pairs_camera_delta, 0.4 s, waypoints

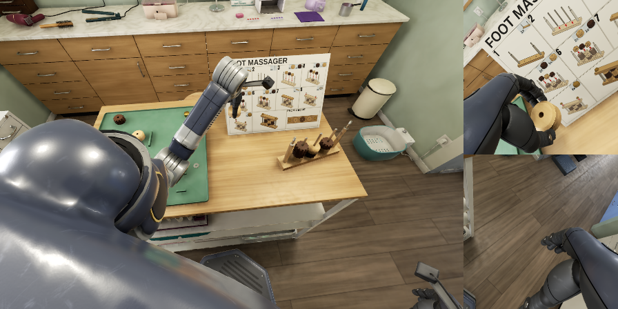R 410 356 432, -19 61 76, 91 -18 37, 96, tips 15 -12 123, 21 106 124, 4 106 125, -13 107 122, -28 104 102. L 10 -166 680, 0 56 83, 1 83 -56, 41, tips 15 -18 124, 24 -74 125, 6 -74 125, -10 -42 56, -22 -42 51. Base. Head 33 56. Camera 1497, 0 -56 -83

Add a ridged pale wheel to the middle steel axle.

R: position x=+0 y=+0 z=+0 rotation rx=+0.1 ry=-0.1 rz=+0.0 | L: position x=+140 y=+13 z=-47 rotation rx=-0.1 ry=+4.8 rz=+6.1 grip=-15 thumb thumb_x=+1 thumb_y=-12 thumb_z=-2 index index_x=+0 index_y=+7 index_z=-1 middle middle_x=+0 middle_y=+5 middle_z=-1 ring ring_x=+0 ring_y=+0 ring_z=+0 little little_x=+0 little_y=+0 little_z=+0 | base forward=+0 left=+0 turn_left=+0.0 | head pan=-0.1 tilt=+0.0
